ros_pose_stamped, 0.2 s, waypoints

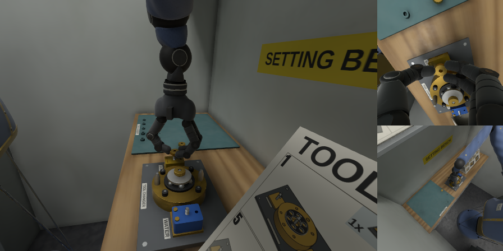R 592 -259 66, 0 0 -100, 73 -68 0, 17, tips 0 -22 158, 15 18 160, -15 18 160. Camera 394 -649 328, 49 79 -37, 86 -51 5
pose: {position: {x: 0.5917, y: -0.2585, z: 0.0657}, orientation: {x: 0.917, y: 0.398, z: 0.001, w: 0.001}}
gripper: {position: 0.0171}
thumb: {thumb_x: 0.0000, thumb_y: -0.0217, thumb_z: 0.1585}
index: {index_x: 0.0152, index_y: 0.0180, index_z: 0.1595}
middle: {middle_x: -0.0152, middle_y: 0.0178, middle_z: 0.1596}

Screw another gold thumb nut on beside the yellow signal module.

pose: {position: {x: 0.5916, y: -0.2589, z: 0.0577}, orientation: {x: 0.917, y: 0.398, z: 0.001, w: 0.001}}
gripper: {position: 0.0023}
thumb: {thumb_x: 0.0000, thumb_y: -0.0190, thumb_z: 0.1572}
index: {index_x: 0.0152, index_y: 0.0144, index_z: 0.1579}
middle: {middle_x: -0.0152, middle_y: 0.0160, middle_z: 0.1587}
